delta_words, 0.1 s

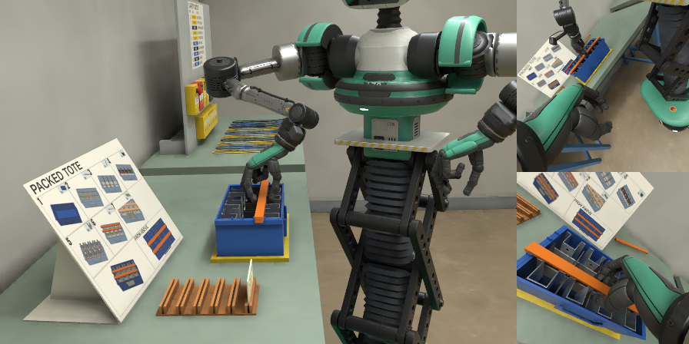R -5 397 1294, -1 100 -4, -100 -1 7, 28, tips 15 26 125, 24 69 125, 7 69 125, -10 42 58, -22 41 53. L 407 337 1101, -1 100 4, 88 3 -48, 23, tips 15 -28 124, 24 -66 125, 6 -66 125, -10 -40 66, -21 -39 59. Base. Camera 507, -1 25 97, 100 4 0

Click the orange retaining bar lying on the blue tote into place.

R up 15 open 2t500499500i500500500m500500500r500498505l501499504 Lt500500500i500500500m500500500r500500499l500500500
